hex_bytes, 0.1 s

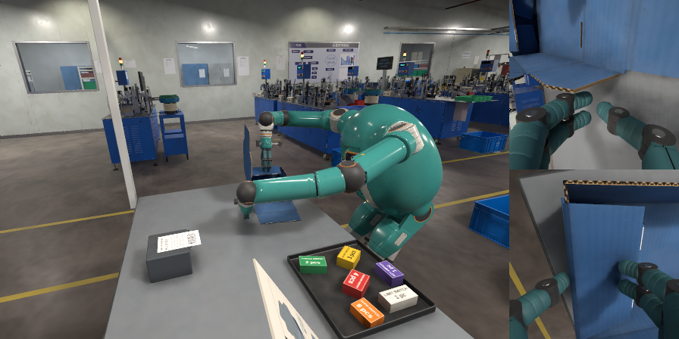R 37 420 1230, -5 98 -19, 16 -18 -97, 50, tips 0 -34 145, 12 33 147, -12 33 147. L -53 472 920, -9 60 79, 7 80 -60, 4, tips 0 11 146, 12 -10 147, -12 -10 147. Base. Camera 1304, -1 33 94, 100 3 0

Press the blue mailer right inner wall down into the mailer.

8067F18137D87FA82098180080080080080C80080080F7FF800800800800800800F69800800800800800800800800800800800800
